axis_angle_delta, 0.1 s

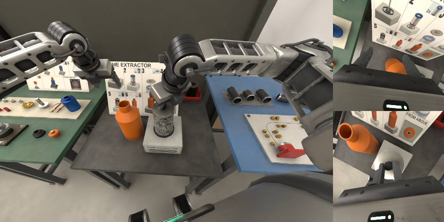R 401 -102 236, 36 12 -92, 32 -95 0, 23. L 584 94 247, 41 -10 -91, -23 -97 0, 82. Base. Head -17 47. Camera 116 -24 516, 66 -20 -73, -30 -95 0

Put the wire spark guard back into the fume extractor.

right position: 0.0 0.0 -0.1; rotation: -0.84 0.32 0.45 0.1; gripper: 5.0
base: 0.0 0.0 0.0
